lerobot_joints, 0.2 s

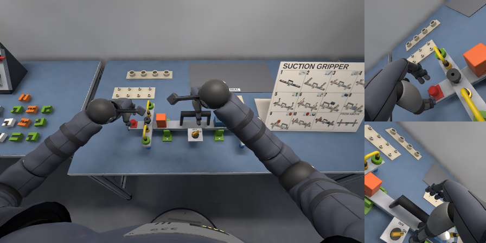R joints 36 12 -49 108 12 -92 41, 513 -4 177, 0 0 -100, 98 22 0, 96, tips 15 -12 123, 21 106 124, 4 105 125, -12 101 122, -29 99 105. L joints 11 43 -28 118 17 -75 47, 489 255 110, 2 -1 -100, -99 -12 -2, 38, tips 15 -20 124, 24 -74 126, 6 -73 125, -10 -40 66, -21 -39 59. Torso joints 811. Base. Head 6 57. Camera 120 7 690, 54 6 -84, 10 -99 0
{"right_j1.pos": 35.5, "right_j2.pos": 12.3, "right_j3.pos": -49.2, "right_j4.pos": 108.4, "right_j5.pos": 12.0, "right_j6.pos": -92.4, "right_j7.pos": 41.4, "right_grip.pos": 100, "right_thumb_x.pos": 14.7, "right_thumb_y.pos": -11.7, "right_thumb_z.pos": 123.1, "right_index_x.pos": 21.3, "right_index_y.pos": 105.6, "right_index_z.pos": 124.3, "right_middle_x.pos": 4.1, "right_middle_y.pos": 105.2, "right_middle_z.pos": 125.3, "right_ring_x.pos": -12.3, "right_ring_y.pos": 101.2, "right_ring_z.pos": 122.3, "right_little_x.pos": -28.8, "right_little_y.pos": 98.8, "right_little_z.pos": 105.1, "left_j1.pos": 11.4, "left_j2.pos": 43.3, "left_j3.pos": -28.4, "left_j4.pos": 117.9, "left_j5.pos": 17.2, "left_j6.pos": -75.1, "left_j7.pos": 47.4, "left_grip.pos": 40, "left_thumb_x.pos": 15.1, "left_thumb_y.pos": -20.4, "left_thumb_z.pos": 124.3, "left_index_x.pos": 23.8, "left_index_y.pos": -73.6, "left_index_z.pos": 125.9, "left_middle_x.pos": 5.9, "left_middle_y.pos": -73.3, "left_middle_z.pos": 125.4, "left_ring_x.pos": -9.7, "left_ring_y.pos": -40.3, "left_ring_z.pos": 65.9, "left_little_x.pos": -21.1, "left_little_y.pos": -38.9, "left_little_z.pos": 59.3, "t1.pos": 811.5, "forward.pos": 0.0, "left.pos": 0.0, "turn_left.pos": 0.0, "pan.pos": 5.9, "tilt.pos": 56.9}

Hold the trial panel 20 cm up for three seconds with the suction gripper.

{"right_j1.pos": 35.5, "right_j2.pos": 12.3, "right_j3.pos": -49.2, "right_j4.pos": 108.4, "right_j5.pos": 12.0, "right_j6.pos": -92.4, "right_j7.pos": 41.4, "right_grip.pos": 100, "right_thumb_x.pos": 14.7, "right_thumb_y.pos": -12.4, "right_thumb_z.pos": 123.3, "right_index_x.pos": 21.2, "right_index_y.pos": 106.0, "right_index_z.pos": 124.2, "right_middle_x.pos": 4.1, "right_middle_y.pos": 106.2, "right_middle_z.pos": 125.1, "right_ring_x.pos": -12.8, "right_ring_y.pos": 107.1, "right_ring_z.pos": 121.8, "right_little_x.pos": -27.8, "right_little_y.pos": 102.8, "right_little_z.pos": 103.1, "left_j1.pos": 11.4, "left_j2.pos": 43.3, "left_j3.pos": -28.4, "left_j4.pos": 117.9, "left_j5.pos": 17.2, "left_j6.pos": -75.1, "left_j7.pos": 47.4, "left_grip.pos": 40, "left_thumb_x.pos": 15.3, "left_thumb_y.pos": -20.5, "left_thumb_z.pos": 124.3, "left_index_x.pos": 23.9, "left_index_y.pos": -73.7, "left_index_z.pos": 125.9, "left_middle_x.pos": 5.8, "left_middle_y.pos": -72.6, "left_middle_z.pos": 125.6, "left_ring_x.pos": -9.7, "left_ring_y.pos": -40.4, "left_ring_z.pos": 65.9, "left_little_x.pos": -20.9, "left_little_y.pos": -38.8, "left_little_z.pos": 59.3, "t1.pos": 811.5, "forward.pos": 0.0, "left.pos": 0.0, "turn_left.pos": 0.0, "pan.pos": 5.8, "tilt.pos": 56.9}
